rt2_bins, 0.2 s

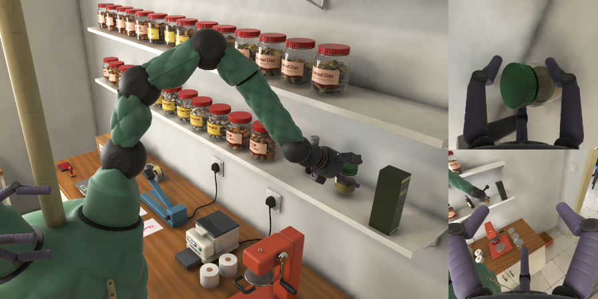R 361 -84 279, 47 88 -7, 83 -42 37, 102. L 332 768 63, 21 84 -50, 77 -46 -43, 72. Camera 887 -170 632, -70 56 -43, 62 78 0

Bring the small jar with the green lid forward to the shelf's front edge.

0 128 128 128 128 128 128 0 136 111 128 129 127 128 99
